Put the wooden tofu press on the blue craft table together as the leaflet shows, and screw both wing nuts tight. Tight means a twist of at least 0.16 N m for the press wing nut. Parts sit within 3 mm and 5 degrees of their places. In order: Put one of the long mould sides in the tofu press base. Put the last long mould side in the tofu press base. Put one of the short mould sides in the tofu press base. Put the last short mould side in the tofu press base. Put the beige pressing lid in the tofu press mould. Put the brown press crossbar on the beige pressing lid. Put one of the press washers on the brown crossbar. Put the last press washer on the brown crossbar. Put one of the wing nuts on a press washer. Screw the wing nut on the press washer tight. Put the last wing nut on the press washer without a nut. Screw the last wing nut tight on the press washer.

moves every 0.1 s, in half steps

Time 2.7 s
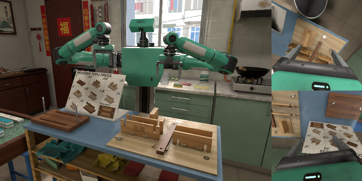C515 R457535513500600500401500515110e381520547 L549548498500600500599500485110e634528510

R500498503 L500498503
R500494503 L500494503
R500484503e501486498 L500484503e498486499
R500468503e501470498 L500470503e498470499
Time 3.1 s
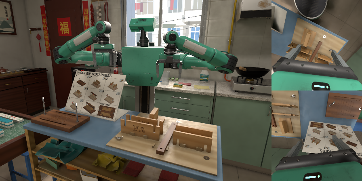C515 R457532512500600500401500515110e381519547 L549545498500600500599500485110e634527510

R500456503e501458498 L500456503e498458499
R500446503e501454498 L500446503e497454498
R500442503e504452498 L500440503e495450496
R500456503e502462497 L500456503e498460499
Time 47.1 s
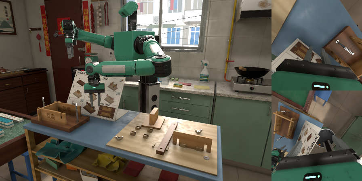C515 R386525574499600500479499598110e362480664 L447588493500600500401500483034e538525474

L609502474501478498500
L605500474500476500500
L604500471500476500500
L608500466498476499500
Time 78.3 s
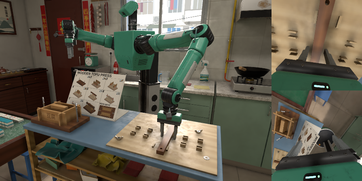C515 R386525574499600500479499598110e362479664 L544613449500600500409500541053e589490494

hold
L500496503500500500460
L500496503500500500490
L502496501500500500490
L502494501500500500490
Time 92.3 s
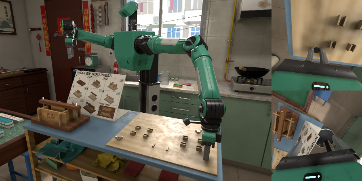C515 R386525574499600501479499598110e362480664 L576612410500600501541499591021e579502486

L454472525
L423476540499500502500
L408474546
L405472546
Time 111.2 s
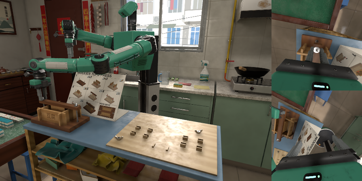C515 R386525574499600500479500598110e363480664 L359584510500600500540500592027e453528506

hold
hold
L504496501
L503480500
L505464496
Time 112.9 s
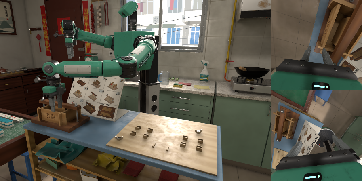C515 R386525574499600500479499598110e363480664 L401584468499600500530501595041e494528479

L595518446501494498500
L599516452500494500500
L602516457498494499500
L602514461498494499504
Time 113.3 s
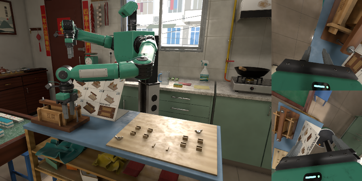C515 R386525574499600500479499598110e362480664 L422589456500600500526500597041e514528474

L603514470500494500500
L604516478500494500500
L604514485500494500500
L604514488500494500500
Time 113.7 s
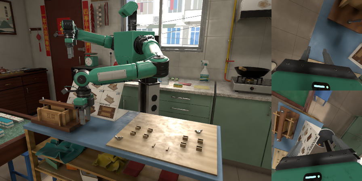C515 R386525574499600500479499598110e362480664 L444592450499600499521501598045e534526473

L608516489
L611520488501496498500
L613518490501494498500
L606516492500494500500
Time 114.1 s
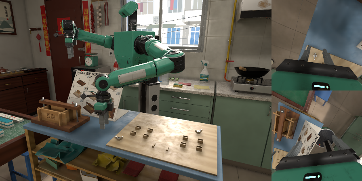C515 R386525574499600500479499598110e362480664 L468597446500600500518500598045e554520476

L585518494500496500500
L561522496500496500500
L534526498
L516526499
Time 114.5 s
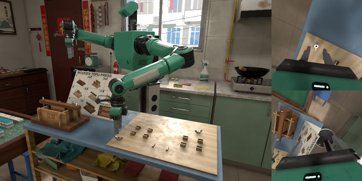C515 R386525574499600500479499598110e362480664 L482602445499600500515501599045e563515478

L504514501
hold
L500498503500500500500
hold
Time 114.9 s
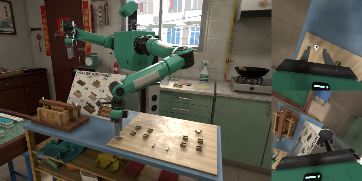C515 R386525574499600500479499598110e362480664 L482604444499600500515500599045e563516478

hold
L502506501500502500500
L502514501
L502526501
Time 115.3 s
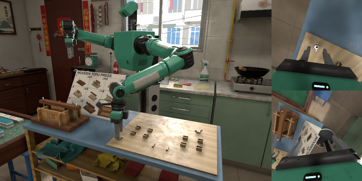C515 R386525574499600500479499598110e362480664 L482606444499600500516500599045e562516478

L502532501
L500528503
L500518503
hold
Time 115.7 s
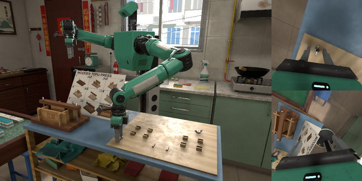C515 R386525574499600500479499598110e362480664 L482612444500600500516500599045e561519478

hold
L500496503498500499460
L500498503500500500460
L500498503500502500465
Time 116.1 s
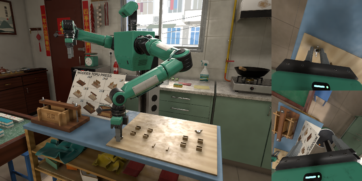C515 R386525574499600500479499598110e362480664 L482613444500600500516500599018e561519478

hold
L500496503
L496486505
L487474510
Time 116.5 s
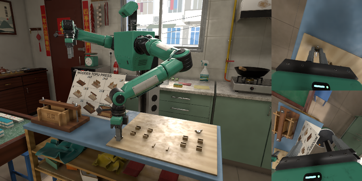C515 R386525574499600501479499598110e362480664 L482612444500600500517500599017e561519478

L460460527
L432454544500498500500
L420450553
L420448553
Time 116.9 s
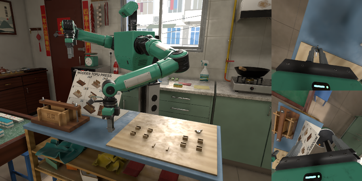C515 R386525574499600500479499598110e362480664 L470603452500600500516500599017e556521477

L422448551
L420450550
L416450549
L413450550
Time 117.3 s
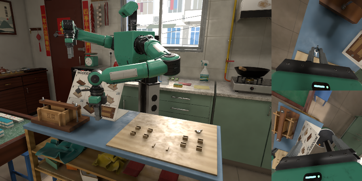C515 R386525574499600501479499598110e362480664 L452592463500600500516500599017e544525474

L413450552
L415452554e415510494
L418452553e414502495
L419450552500498500500e413504500
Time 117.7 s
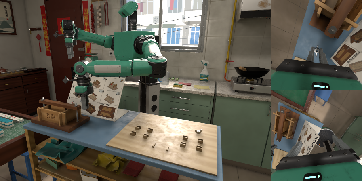C515 R386525574499600500479499598110e362479664 L434582474500600500516500599017e527527473

L423452552
L430462547
L453486532
L480508517
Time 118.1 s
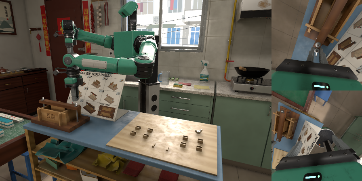C515 R386525574499600500479499598110e362479663 L419575483500600500515500599017e512528474

L495512506
hold
hold
hold
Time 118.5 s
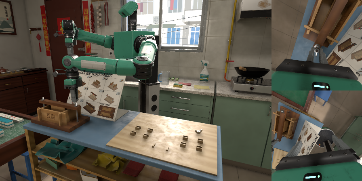C515 R386525574499600500479499598110e362479664 L418577483500600500515500599017e511528475

hold
hold
L500496503
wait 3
L504504505
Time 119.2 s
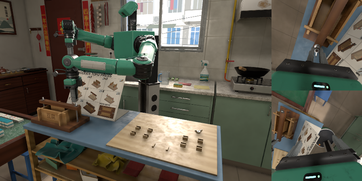C515 R386525574499600500479499598110e362479664 L418577483500600500515500599017e511528475

L506508505
L506510505
L504508505
L502510504
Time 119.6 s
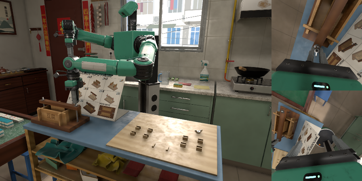C515 R386525574499600500479499598110e362479664 L419579484500600500515500599017e512529475

L500512503
L500512503
L502508504500502500500
L502502504500512500500
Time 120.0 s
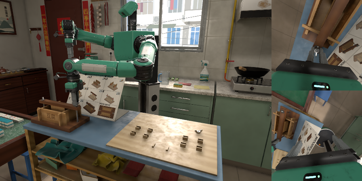C515 R386525574499600500479499598110e362479664 L419582484500600500516500599017e512530475

L502500504500526500500
L502502504500548500500
L501502506500570500500
L501500506500590500500
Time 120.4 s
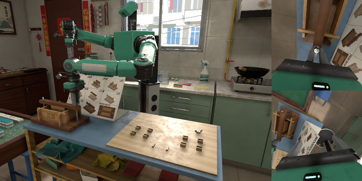C515 R386525574499600500479499598110e362479664 L419582484500600500547500588017e512529475

L499500504500604500500
L501500506500610500500
L501500506500612500500
L501500506500612500500
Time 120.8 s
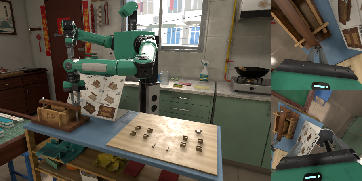C515 R386525574499600500479499598110e362480663 L419582484500600500596500528017e512527474

L501500506500610500500
L501500506500606500500
L501500506500596500500
L501498506500560500500
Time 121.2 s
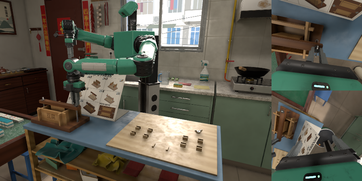C515 R386525574499600500479499598110e362479663 L419582484500600500588500453017e512525474

hold
hold
hold
L501500506500500500535
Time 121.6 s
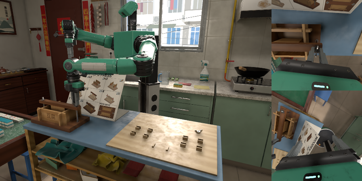C515 R386525574499600501479499598110e362479664 L419582484500600500584500445017e512525474

hold
hold
hold
L496490505
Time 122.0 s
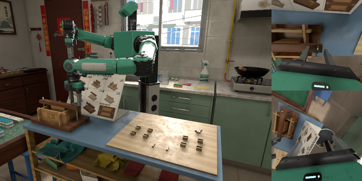C515 R386525574499600500479499598110e362479664 L419582484500600500584500445052e512525474

L487480510501500498500
L476478499501492498500
L464488478500478500500
L457496478500466500500
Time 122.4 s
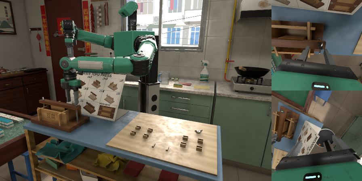C515 R386525574499600500479499598110e362479664 L413579483500600501588500452052e507525475

L450500500500464500500
L460500523498464499500
L483498540497464500500
L508496543499464502500
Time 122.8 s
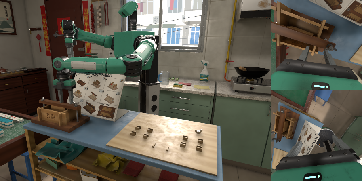C515 R386525574499600501479499598110e362479663 L406580485501600500597499477053e499526477

L527498540502462501500
L540500523500462500500
L548498493500464500500
L542498467500464500500
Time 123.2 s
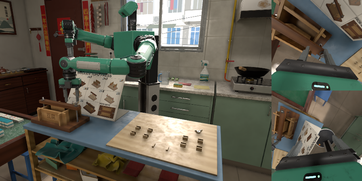C515 R386525574499600500479499598110e362479664 L413580489500600500600500505051e505527475

L531498448500462500500
L510498443501462498500
L485498444501464498500
L466498462500464500500
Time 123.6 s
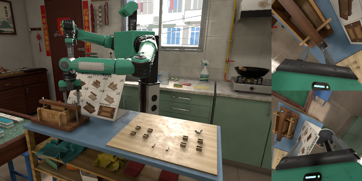C515 R386525574499600500479499598110e362479664 L415580478500600502595499532052e508527475

L458498493497464500500
L460498517497464500500
L466496535499464502500
L489496542499464502500
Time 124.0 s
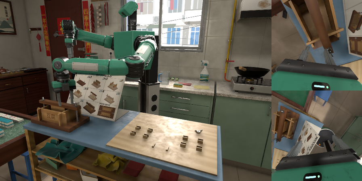C515 R386525574499600501479499598110e362480663 L407580479500600501582500557052e501528477

L519498544500464500500
L544498528500464500500
L556498505500464500500
L557498480500462500500
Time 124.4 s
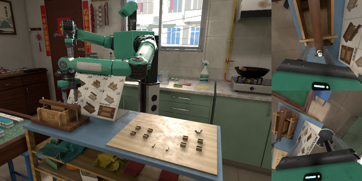C515 R386525574499600500479499598110e362479664 L414580484499600500564500577052e507529475

L552500464500462500500
L535500454501464498500
L507498448501464498500
L480498460500464500500
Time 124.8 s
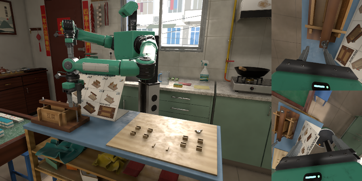C515 R386525574499600500479499598110e362479664 L421580474500600501540499592053e514528474

L463498482497464500500
L460498507497464500500
L466498529499464502500
L485498544500464500500
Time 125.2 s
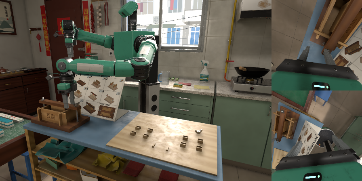C515 R386525574499600501479499598110e362480663 L414580474499600501513500599052e507530476

L512498551500464500500e504506501
L534496548499464502500e528502496
L554496531500464500500e545500494
L562498507500464500500
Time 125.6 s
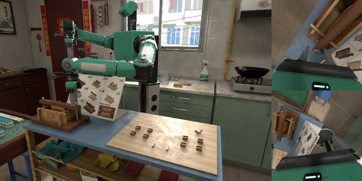C515 R386525574499600500479499598110e362479664 L419580482499600500486500599052e513530475

L559498484500464500500
L538500469501462498500
L507500460501462498500
L483500462500464500500
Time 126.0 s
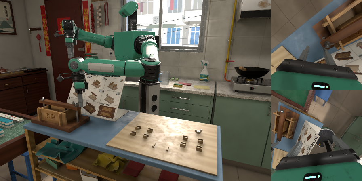C515 R386525574499600500479499598110e362480664 L427580477499600500459500591053e520529474

L467498470500464500500
L460496493500464500500
L460496523499464502500
L478498546497464500500
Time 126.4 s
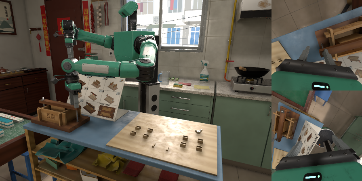C515 R386525574499600501479499598110e362480663 L420580474500600500436499577051e513531475

L506496555497464500500
L514500551500472500500
L500506537502486501500
L488508523
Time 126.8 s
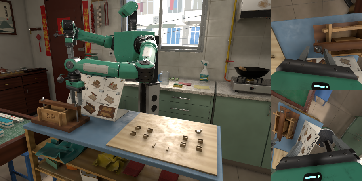C515 R386525574499600500479499598110e362479664 L420581483499600499422500563052e513533476

hold
L499500502
hold
hold
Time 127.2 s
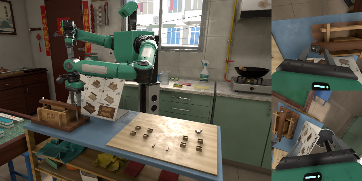C515 R386525574499600500479499598110e362480664 L419582484499600500422500563052e512534476

hold
L500502503
L502508501500500500460
L502506501500500500460
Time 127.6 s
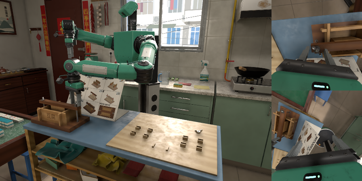C515 R386525574499600500479499598110e362480664 L419583484499600500422499563052e512534476

L502500501500500500460
L502496501498500499474
hold
hold
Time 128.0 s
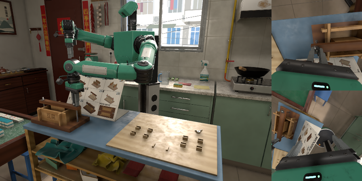C515 R386525574499600500479499598110e362480664 L419583484500600500422500563016e512534476

L502496501500506500500
L500496503500538500500
L500496503500574500500
L500496503500590500500
